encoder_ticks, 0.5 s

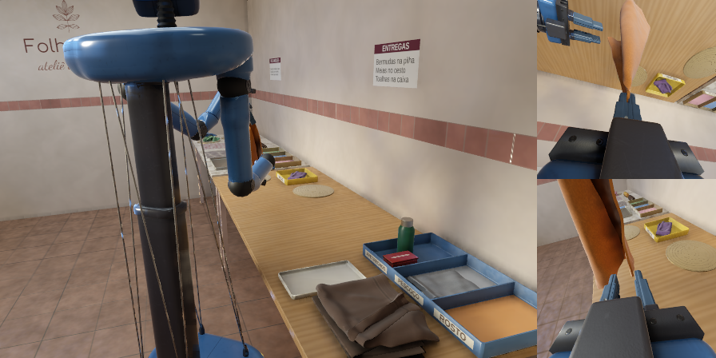R joints -3 -4 102 38 -39 -42, 596 -102 236, 82 43 -37, 47 -88 1, 30. L joints -17 49 85 14 -110 158, 676 -24 461, 31 -34 -89, 73 68 0, 3. Torso joints 808. Base. Camera -1156 -808 720, 90 35 -28, 35 -94 -4
2016,2006,3213,2485,1602,1571,30,1851,2611,3014,2209,797,3843,3,808,0,0,2048

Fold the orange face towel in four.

2016,2006,3213,2485,1602,1571,30,1851,2611,3014,2210,797,3844,0,808,0,0,2048
